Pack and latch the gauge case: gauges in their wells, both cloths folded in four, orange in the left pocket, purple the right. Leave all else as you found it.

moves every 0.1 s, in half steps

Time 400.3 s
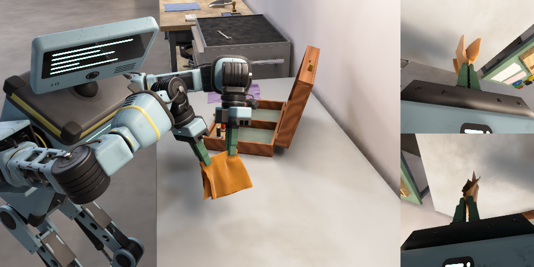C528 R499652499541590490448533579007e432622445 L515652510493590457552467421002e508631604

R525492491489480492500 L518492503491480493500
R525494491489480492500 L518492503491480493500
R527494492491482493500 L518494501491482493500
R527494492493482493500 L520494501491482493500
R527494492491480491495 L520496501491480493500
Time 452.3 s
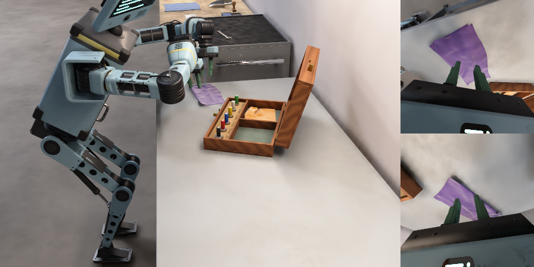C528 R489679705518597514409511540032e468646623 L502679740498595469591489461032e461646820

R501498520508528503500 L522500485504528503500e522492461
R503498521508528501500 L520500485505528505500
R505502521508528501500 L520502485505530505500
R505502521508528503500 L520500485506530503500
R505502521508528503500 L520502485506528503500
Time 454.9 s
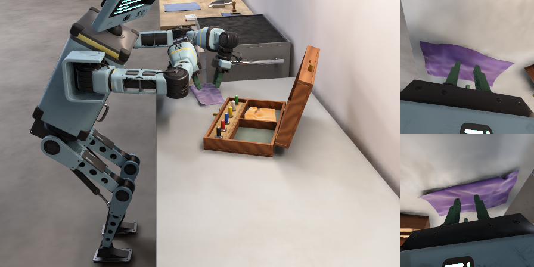C528 R492687722528596507475500597032e472649642 L512687727471595492526500403032e473645784

R498520498500502500500 L504520499500502500500
R498522500500502500500 L504522501500502500500
R498520500 L504522501500504500500
R498518500500502500500 L504518501
R498514500 L502514498
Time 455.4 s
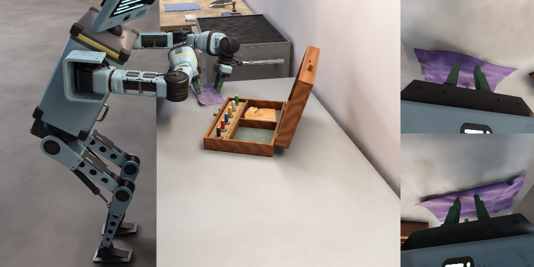C528 R491692722528596507476500597032e472652642 L513692727471595493523500403032e473648783

R500510500 L500510498
hold
hold
hold
R500504500 L500504500
R500512500 L500512500
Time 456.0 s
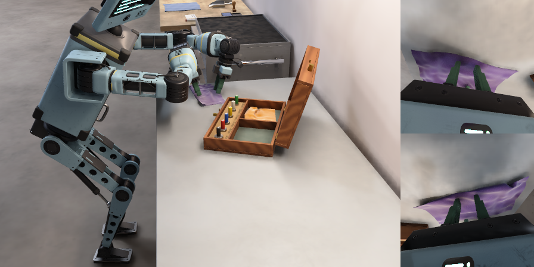C528 R491694722528596507477500597032e471653642 L513694726471595493523500403032e473649783

R500514500 L500516500
R500512500 L502512500
R500512500 L502512500
hold
R500510500 L500510500
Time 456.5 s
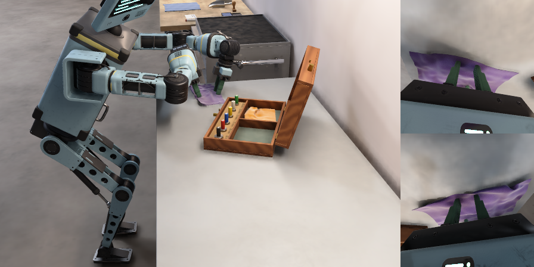C528 R491696722529596507477500597031e471654641 L513695726471595493523500403032e473649783

hold
R500510500500500502493 L502510500500500500492
hold
L500508500
hold
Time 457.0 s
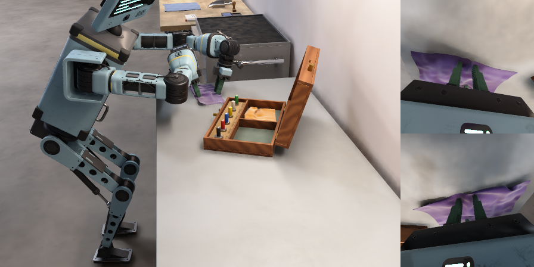C528 R491696722528596507477500597025e471654641 L513695726471596493523500403024e473649783

R500508498500500502495 L500508502500500500496
L500510502
R500510500
hold
R500510500498500500494 L502508500500500502494
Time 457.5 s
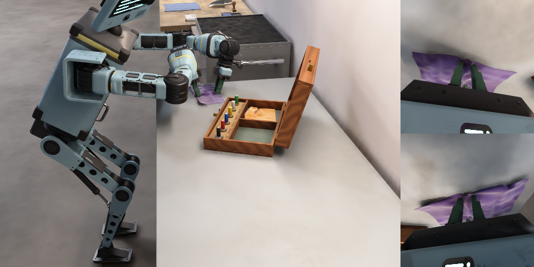C528 R491696722528596507477500597015e471654641 L513695726471596493523499403015e473649783

hold
R500508500500500502500 L500510500
hold
R500510498500500502495 L500510500502500500495
hold
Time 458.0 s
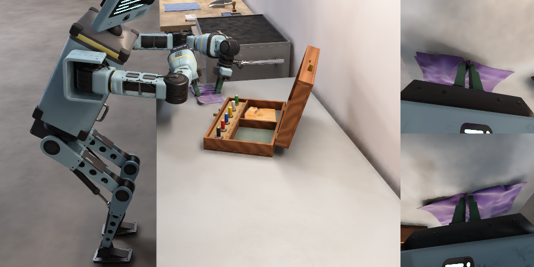C528 R491696722528596507477500597009e471654641 L513695726471595493523500403009e473649783

L502508500500500500500
hold
R500510500500500502497 L500510502500500500497
hold
L502510502500500500504
hold
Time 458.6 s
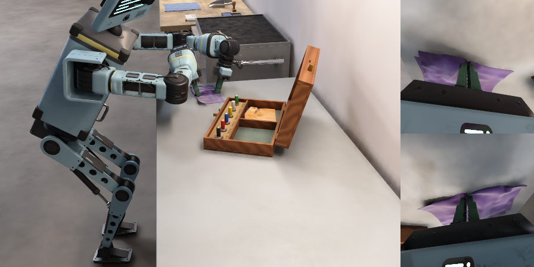C528 R491696722528596507477499597006e471654641 L513695726471596493522499403004e473650783

L502508502502500500495
hold
L502510500
R500510498498500500500
hold
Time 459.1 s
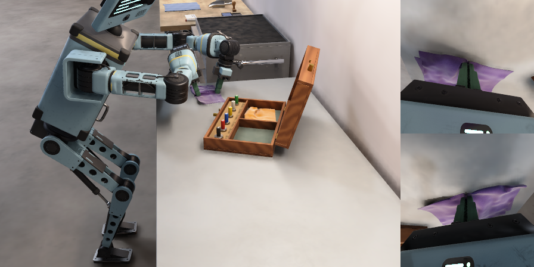C528 R491696722528596507477500597004e471654641 L513695726471596493522500403002e473649783

hold
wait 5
L500508502
hold
L502510500
hold
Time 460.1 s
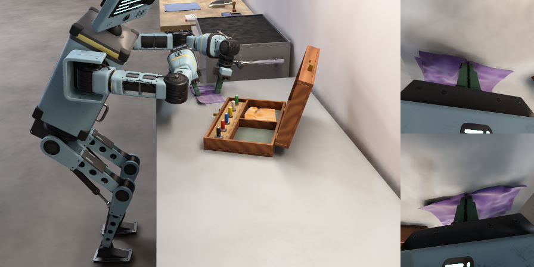C528 R491696722529596507477500597004e471654642 L513695726471596493522500403002e473650783

hold
hold
hold
hold
hold
L502508500
hold
hold
L502510500
hold
hold
hold
hold
hold
hold
hold
hold
L502508500
hold
hold
L500510500
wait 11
L502508500
hold
L502510500
hold
hold
hold
hold
R500502498 L500502500
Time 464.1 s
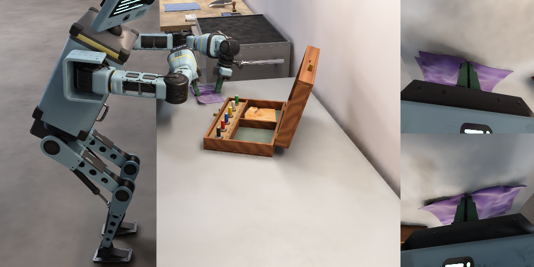C528 R491696722529596507477500597004e471654642 L513695726471596493522500403002e473650782

R500494498 L500494500
R502482500500500502495 L502482500
R500470500 L500470500
R498466500 L500464500
R500466500 L500464500
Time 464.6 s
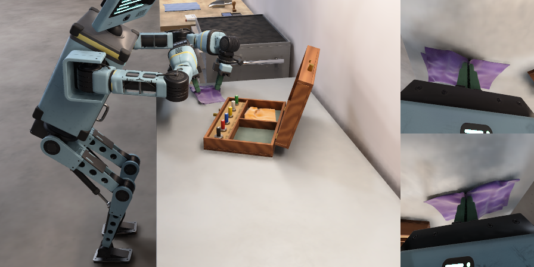C528 R491690721528596507477500597002e472652642 L513690726471596493522500403002e473647782

R500468500 L500468500
R500472500 L500472500e500476502
R500478500 L500478500e500474502
R500484500 L502484500e498480500
Le498488500
